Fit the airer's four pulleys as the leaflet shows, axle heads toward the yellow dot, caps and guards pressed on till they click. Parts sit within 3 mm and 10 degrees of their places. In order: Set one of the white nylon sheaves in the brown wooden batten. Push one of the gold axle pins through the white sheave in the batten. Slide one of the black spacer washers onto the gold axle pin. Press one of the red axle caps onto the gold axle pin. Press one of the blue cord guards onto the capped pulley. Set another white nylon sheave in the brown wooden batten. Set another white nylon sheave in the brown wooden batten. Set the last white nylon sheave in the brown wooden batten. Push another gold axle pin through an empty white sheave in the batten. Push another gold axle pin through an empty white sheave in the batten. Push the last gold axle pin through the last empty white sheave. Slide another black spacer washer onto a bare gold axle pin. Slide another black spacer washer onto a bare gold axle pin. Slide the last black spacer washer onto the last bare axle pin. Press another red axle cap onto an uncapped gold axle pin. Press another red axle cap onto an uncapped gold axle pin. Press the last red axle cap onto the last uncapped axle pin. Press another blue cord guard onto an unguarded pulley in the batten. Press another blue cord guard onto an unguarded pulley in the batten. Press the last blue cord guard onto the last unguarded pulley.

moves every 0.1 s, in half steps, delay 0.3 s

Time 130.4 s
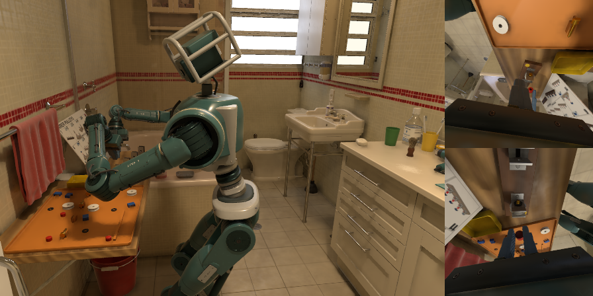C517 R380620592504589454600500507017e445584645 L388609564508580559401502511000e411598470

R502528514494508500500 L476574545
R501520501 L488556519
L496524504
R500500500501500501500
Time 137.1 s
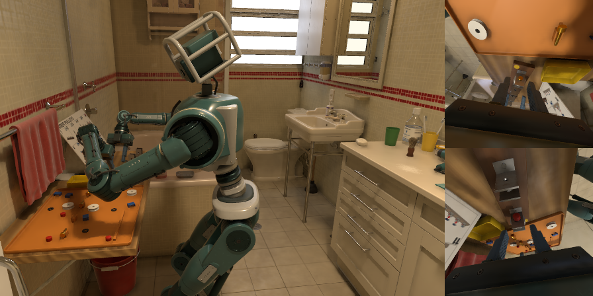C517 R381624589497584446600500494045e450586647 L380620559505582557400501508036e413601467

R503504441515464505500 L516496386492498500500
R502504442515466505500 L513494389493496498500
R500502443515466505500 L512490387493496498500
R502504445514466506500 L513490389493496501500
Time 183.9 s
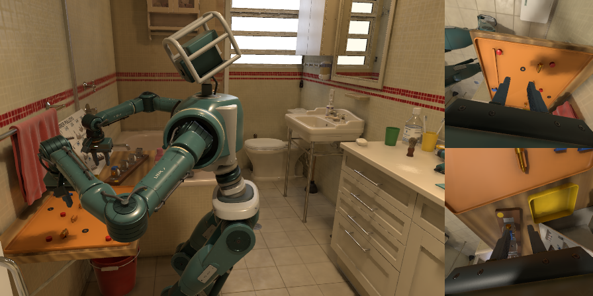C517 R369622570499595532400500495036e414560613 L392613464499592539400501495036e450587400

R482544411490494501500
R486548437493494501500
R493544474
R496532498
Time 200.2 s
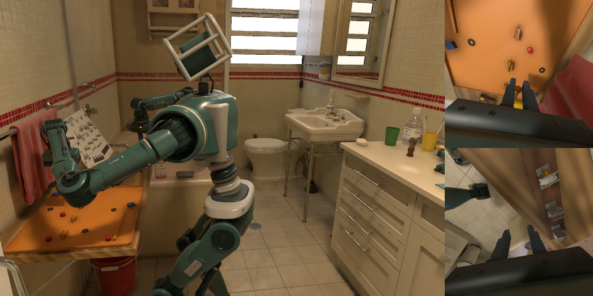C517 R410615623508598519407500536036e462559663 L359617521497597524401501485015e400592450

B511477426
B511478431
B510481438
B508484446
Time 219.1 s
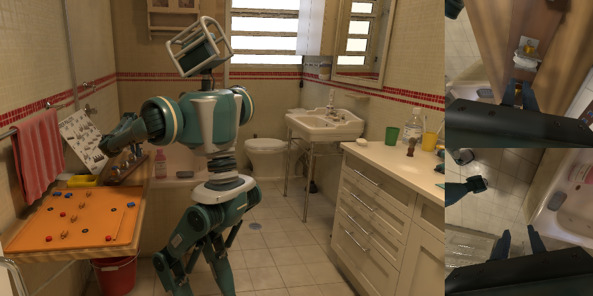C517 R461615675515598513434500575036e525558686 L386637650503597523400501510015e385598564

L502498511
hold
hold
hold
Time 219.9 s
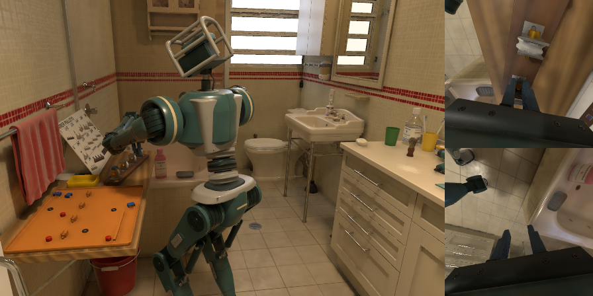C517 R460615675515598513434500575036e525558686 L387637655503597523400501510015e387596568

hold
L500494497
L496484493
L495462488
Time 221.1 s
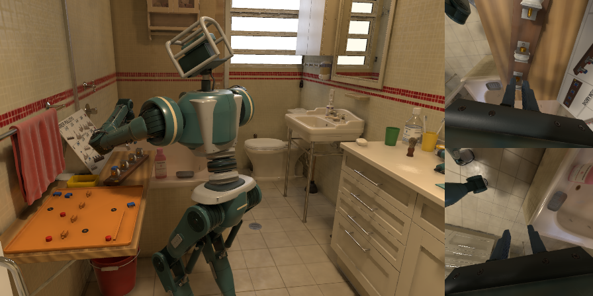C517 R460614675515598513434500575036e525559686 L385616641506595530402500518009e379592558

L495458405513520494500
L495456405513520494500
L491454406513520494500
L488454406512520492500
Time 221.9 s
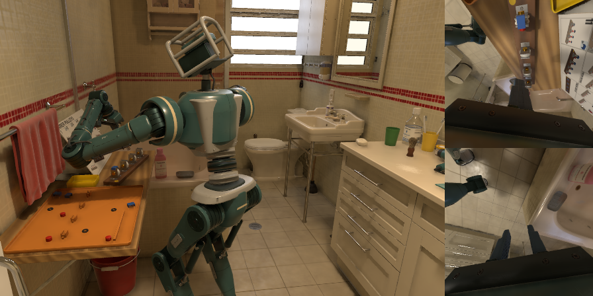C517 R461615675515598513434500575036e525558686 L382596601524586544411501546000e371592517

L493474447506514495500
L495486470
L498494489500502497500
hold
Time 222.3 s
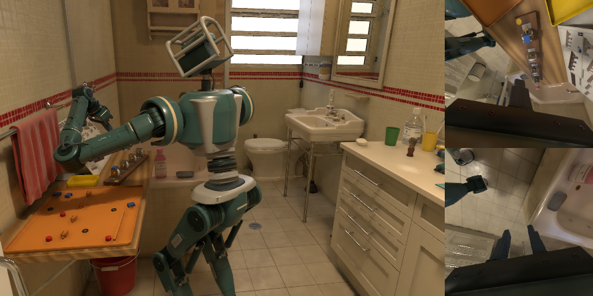C517 R461614675515598513434500575036e525558686 L381587584534581548418501558000e373588499

hold
hold
hold
B500501501
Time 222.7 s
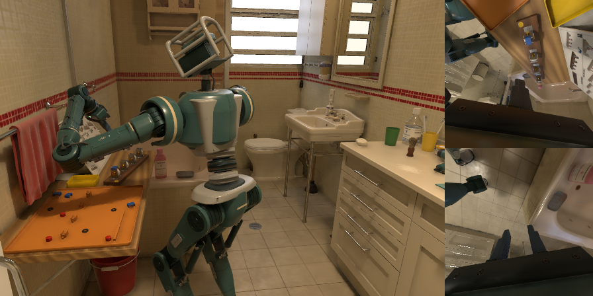C517 R461615675515598513434500575036e525558686 L380586581536580548419502559000e374587496

B498503508
B494507520
B490513535
B486518548
B483522559
B480524567
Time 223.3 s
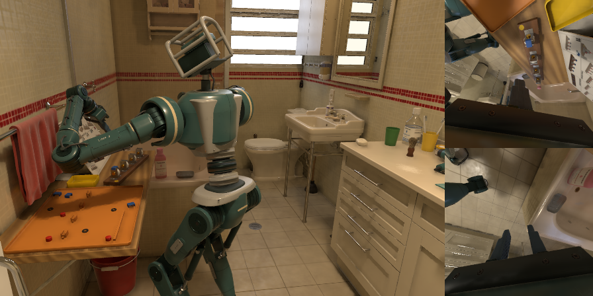C517 R457615672515598513432500573036e521558685 L380586577535580548418502557000e376587491

B479526572
B478527574
B478527573
B480525568
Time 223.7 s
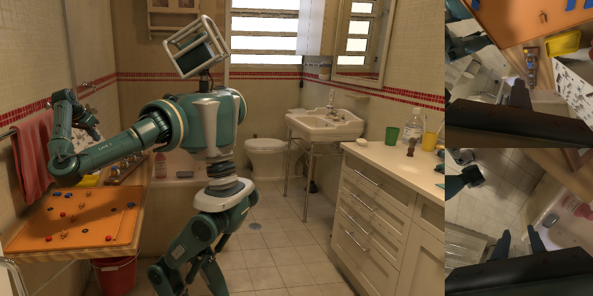C517 R438615654513598516421500561036e499558678 L377586547527580554410502543000e388587462

B482522562
B485518552
B488514540
B493509525
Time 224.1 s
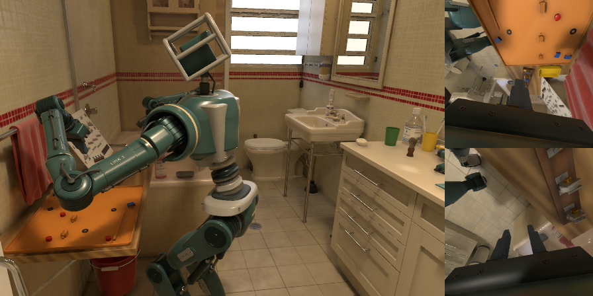C517 R419614626509598518410500543036e473558662 L382586508515580558403502522000e411587428

B497504511
hold
hold
hold
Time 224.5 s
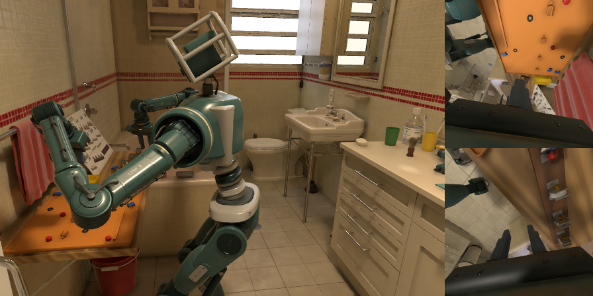C517 R411614608507598519405500531036e460558651 L389586487507580560400501510000e427587410

hold
R497504484496500501500
R491506466491502502500
R485510435483504505500
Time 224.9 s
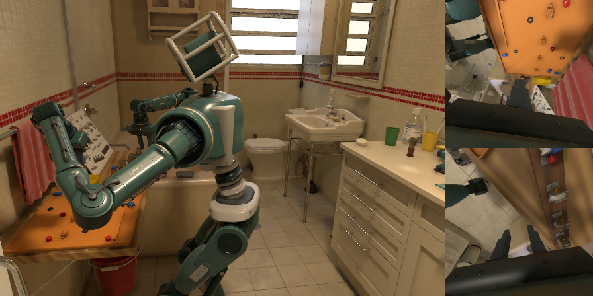C517 R410615608507598519405500531036e460558651 L389586487507580559400502510000e428587410

R481512410475504509500
R479512393474504510500
R479510387471504510500
R479510387471504510500e459512472
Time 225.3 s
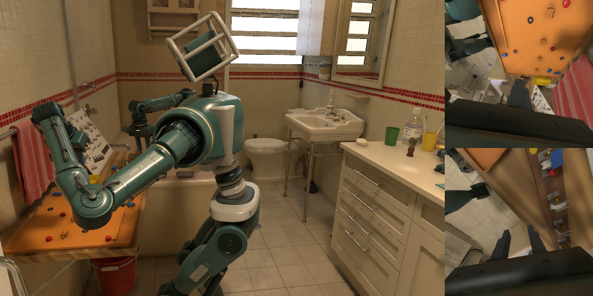C517 R409616600505599512405501532036e456560649 L389586486507580559400502510000e428587410

R480510391470504511500
R480512391471504513500
R482514387471506513500
R482516387471506510500
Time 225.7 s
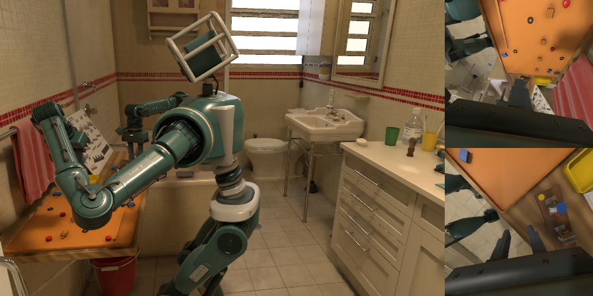C517 R404618577498600492406501535036e448563643 L389586486507580559400502510000e428587410

R482518387470504511500
R482518390471504513500
R483516391472504514500
R479514393472506514500e472540450
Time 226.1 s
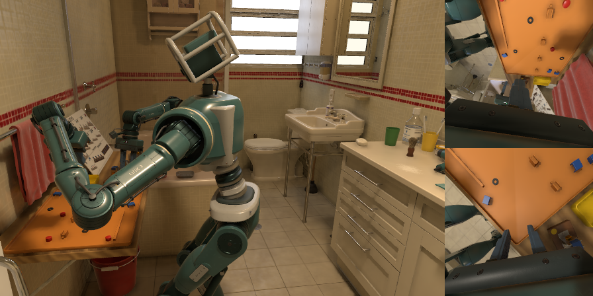C517 R401622554490596472408501538036e439569635 L389586486507580559400502510000e428587410

R475514394471506513500e474542448
R476512392471504513500e477544445
R480512388472504514500e479548438
R481508386474506516500
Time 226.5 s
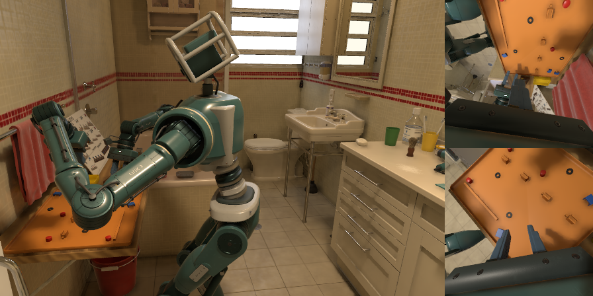C517 R397625530480587454409501541036e433578625 L389586486507580559400502510000e428587410

R479506384472506514500
R480510391472504514500
R484522401475504514500
R482536420482504510500
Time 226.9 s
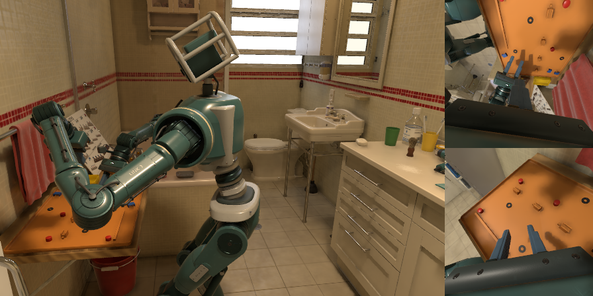C517 R392628506471573439410502544036e428587611 L389586486507580559400502510000e428587410

R481546437490502507500
R481544458e504520456
R486536475e502510469
R489520491e502506485
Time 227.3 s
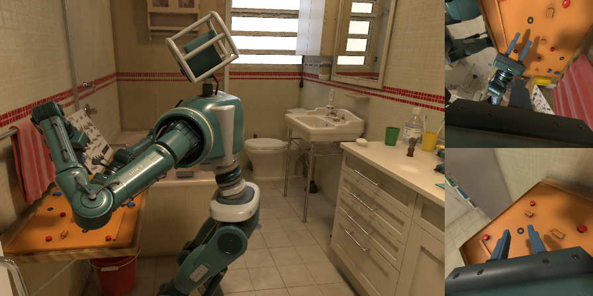C517 R389632485464559428411502546036e428600596 L389586486507580559400502510000e428587410

R496510498e502504496
hold
hold
hold
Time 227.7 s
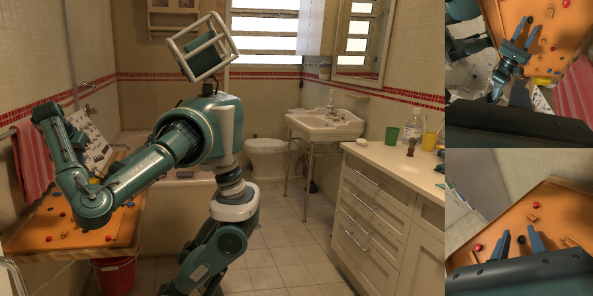C517 R386640479463558427411502546036e429603589 L389586486507580559400502510000e428587410

hold
hold
R499500501
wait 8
R500508500
R500518500
R501522499
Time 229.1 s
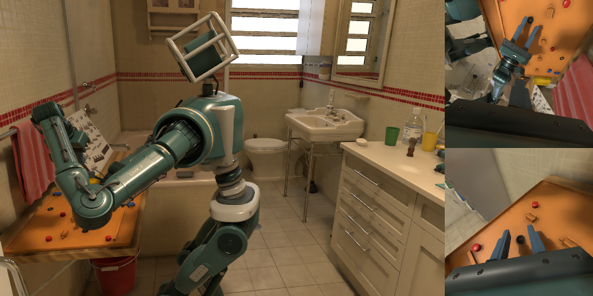C517 R386640479463558427411502546036e429603589 L389586486507580559400502510000e428587410

R502520496499500501500
R502514496
hold
hold
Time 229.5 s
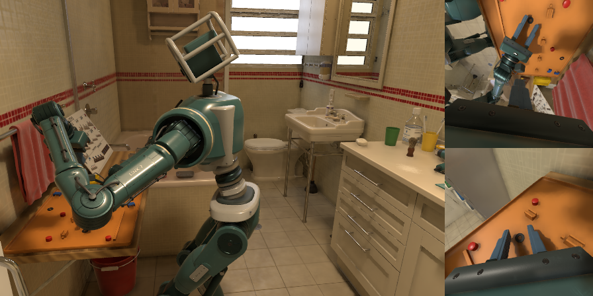C517 R386643479463557427411501546036e430604589 L389586486507580559400502510000e428587410

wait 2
R501504501
R501508501501500499481
R501508501
hold
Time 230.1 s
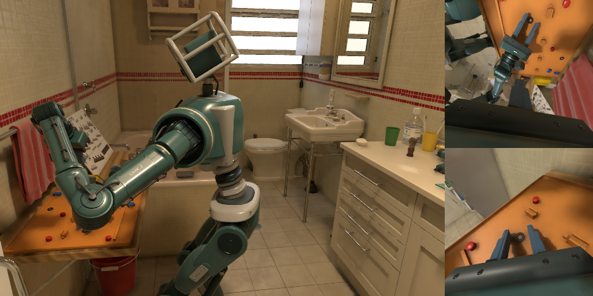C517 R386645478463557427411501546036e431606588 L389586486507580559400502510000e428587410

hold
R500504503500500500500
hold
R500504503501500499497
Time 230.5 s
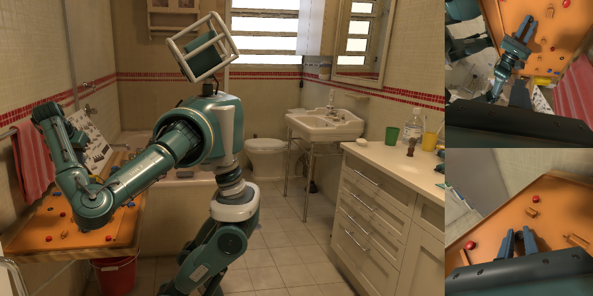C517 R386645478463557427411501546019e431606588 L389586486507580559400502510000e428587410

hold
hold
hold
hold
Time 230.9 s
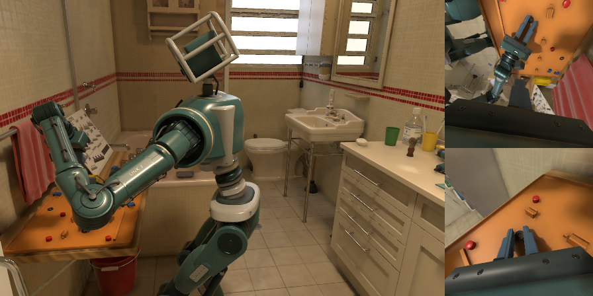C517 R386645478463557427411501546019e431606588 L389586486507580559400502510000e428587410

R500488503
R501470507
R507450526503506500500e493482528
R516446548506512497500e496482544
R513458556510522493500
R504476558513530491500
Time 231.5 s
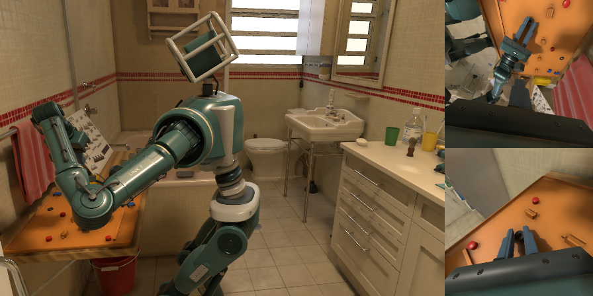C517 R386642479463557427411501546019e430605589 L389586486507580559400502510000e428587410

R500490557515532489500
R498496558515534487500
R497496556515534487500
R495498558514534485500
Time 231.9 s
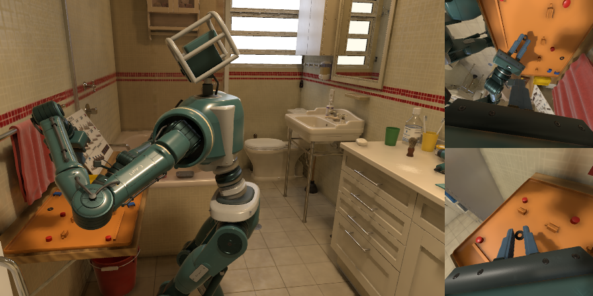C517 R389634490455564437419501559019e430603596 L389586486507580560400502510000e428587410

R494496556514534485500
R497492556512534484500
R501492555511534485500
R501496558509534484500
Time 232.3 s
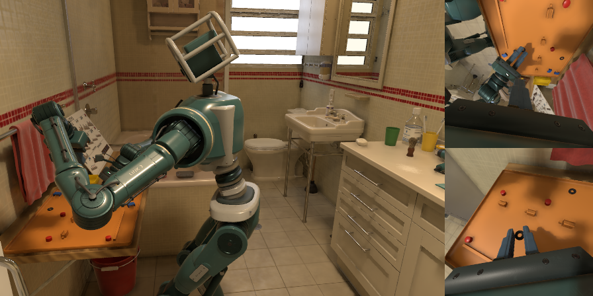C517 R388632503449574456436501577019e431602598 L389586486507580560400502510000e428587410

R500496557508532482500
R496494555508532482500
R496494555507534483500
R497494556505534482500
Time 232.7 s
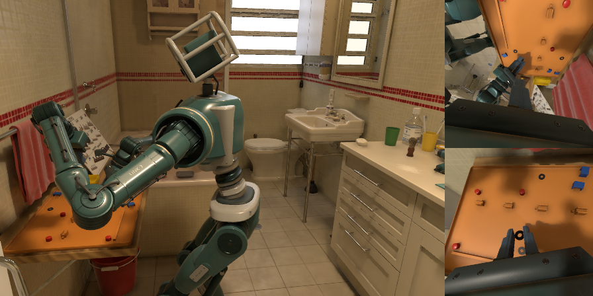C517 R389631515449583475458501591019e430601599 L389586486507580559400502510000e428587410

R497494556504534480500e494482514
R497494554502534482500e489468521
R497494554502534482500e492472521
R498494555501532480500e496474522
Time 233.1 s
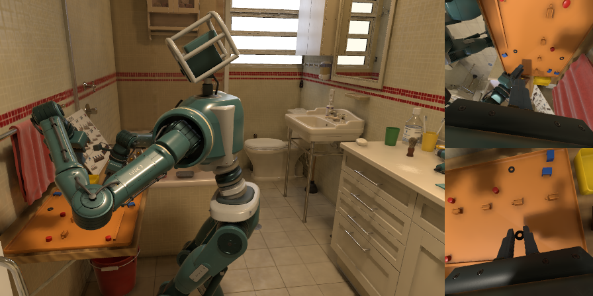C517 R388629527457590491481501598019e430600601 L389586486507580559400502510000e428587410

R498494555500532482500e497472527
R495494558500534482500e498466534
R496494555497534481500e500468533
R496492555494532481500e502466536
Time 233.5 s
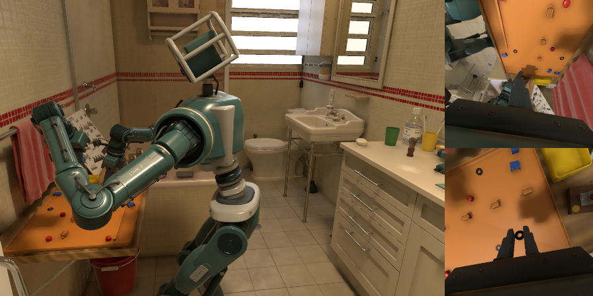C517 R388628538469595501506501600019e428594605 L389586486507580559400502510000e428587410

R498494555494532481500e507472537
R498494555494534481500e511484533 L500500503
R498496555492534483500e512480535 L499506517
R498496555491532484500e515478538 L497512535
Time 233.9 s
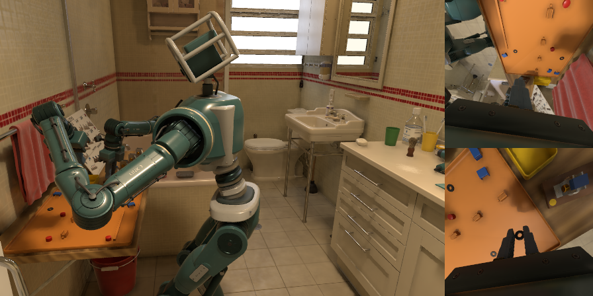C517 R387626550483598505530501595019e428587612 L389586486507580560400502510000e428587410

R497494556491532484500 L495518563
R496494555489532485500 L492522590
R495494558489534485500 L489526601
R495492561488534487500 L487528603
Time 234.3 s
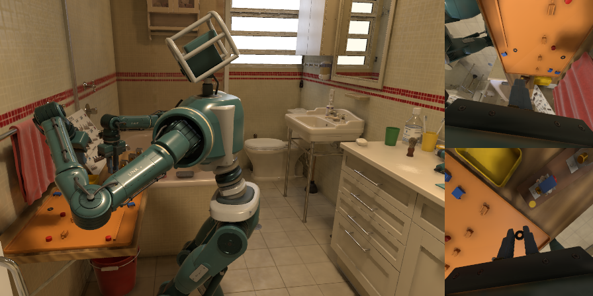C517 R387625562497600502553500585019e431583620 L389587490507580559400502510000e426588412

R497492559486534488500 L492530604
R498494558486532488500 L494532605
R500494557486532488500 L493532603
R501494555485534489500 L492530602
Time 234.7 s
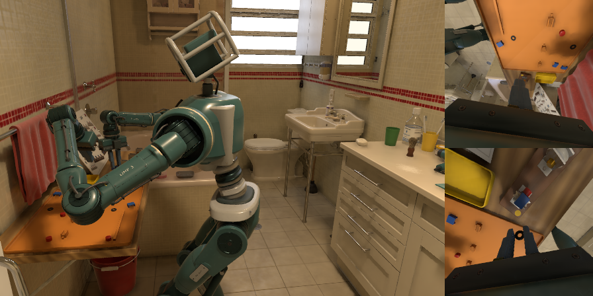C517 R386623574507600493572500569019e436583627 L387593510507580559400502510000e415593426

R500494557484534491500 L492530602
R498494555482532492500 L492528602
R497494554483532493500 L495528602
R499496552483532493500 L496526603
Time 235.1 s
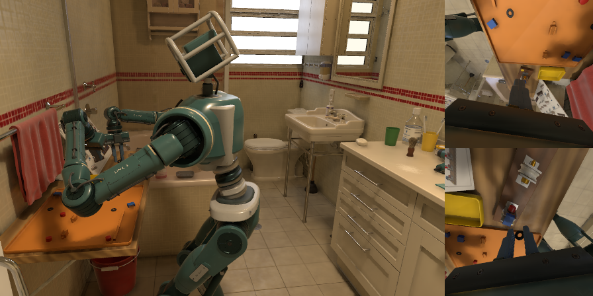C517 R386622586512597480587500549019e442583634 L385599533507580559401502510000e407597443

R498496555482532495500 L494528605
R497494556482534498500 L493530603
R497494559482534498500 L494530605
R498494558482532498500 L494530607
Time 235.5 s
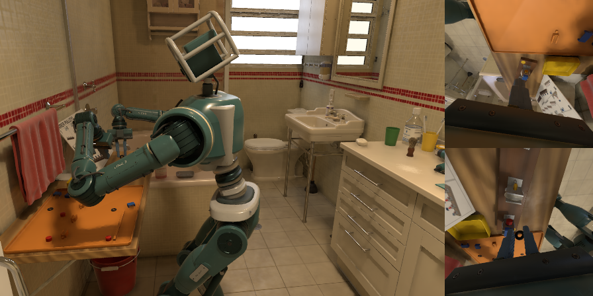C517 R386621597510593465596500527019e449584640 L384605555507580559401502510000e403598461

R498504558482532500500 L491532607
R497510551484530501500 L492532596
R498510531490518501500 L494520556501500501500
L496508520
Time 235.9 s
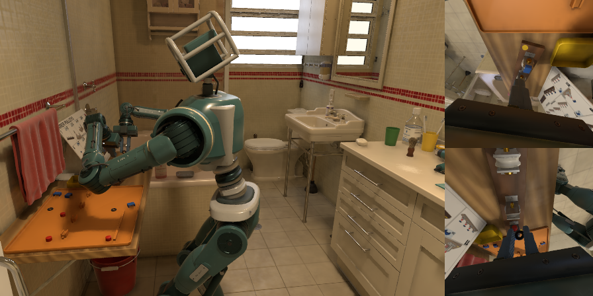C517 R385619609502587451600500502019e457584645 L383612577507580559401502510000e403597480

R500500500
R500500500500500500500
hold
R500500500
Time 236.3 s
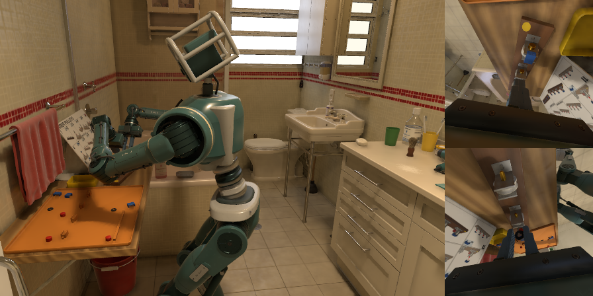C517 R385621617493583444599500488019e462585648 L382616591507580559401501510000e405595492

hold
L499500501
hold
hold
hold
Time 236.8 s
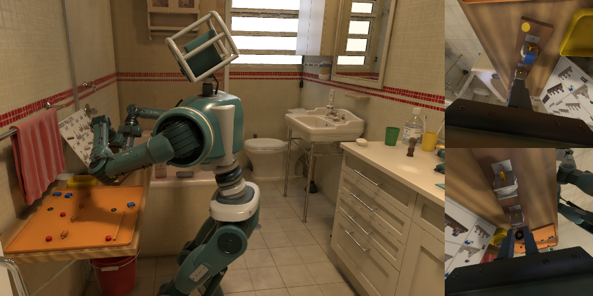C517 R385621617493583444599500488019e462585648 L382616591507580560401501510000e405596492

R500514500500502500500 L498516537
R499528501499504499500 L495532569
R498524504 L497540562
L496536528500500500500
L497524505
